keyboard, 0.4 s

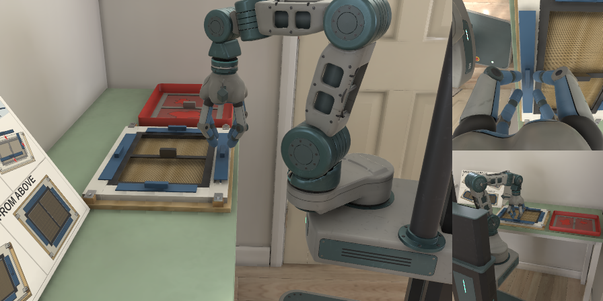R -5 425 1000, -2 100 0, -69 -1 73, 38, tips 0 -28 157, 28 0 158, 0 28 158, -28 0 158. Base. Camera 487, 0 42 91, 100 -1 0

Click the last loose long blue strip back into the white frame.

> d2 f4
